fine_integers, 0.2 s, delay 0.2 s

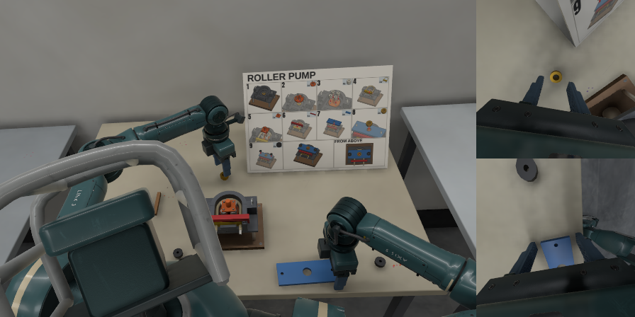R 341 -242 14, 0 0 -100, -95 -32 -1, 76. L 573 109 52, 0 0 -100, -70 -72 0, 46. Base. Camera -113 -195 814, 67 25 -70, 27 -96 -7
34068,-24163,1400,-25463,18296,0,7587,57323,10916,5167,29092,-11784,58,4599,0,0,0

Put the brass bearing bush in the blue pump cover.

34057,-24183,1421,-25415,18362,-1,3072,57325,10916,5180,29091,-11782,59,4599,2,-13,0
